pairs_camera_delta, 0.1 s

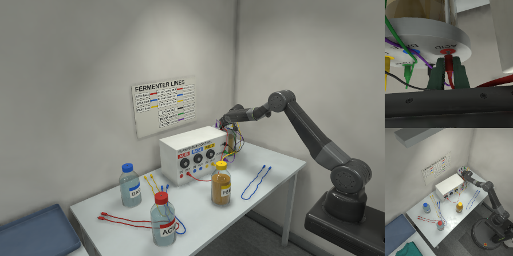R 212 -11 1656, -32 42 85, -89 18 -42, 12. Base. Camera 1537, -3 -94 -33

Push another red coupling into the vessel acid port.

position x=+1 y=+6 z=+3 rotation rx=-0.2 ry=+0.1 rz=-0.1 grip=-12
